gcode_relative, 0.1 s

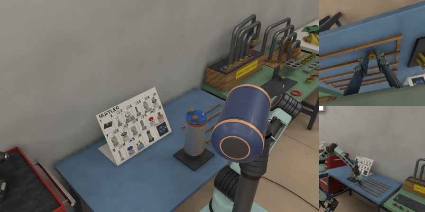R 344 -480 30, 42 0 -91, -1 100 -1, 23. Base. Camera -304 685 1144, 60 -56 -57, -68 -73 0

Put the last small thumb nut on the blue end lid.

G91 G1 X0.5 Y2.7 Z17.4 A0.0 B0.0 C0.0 S12.8
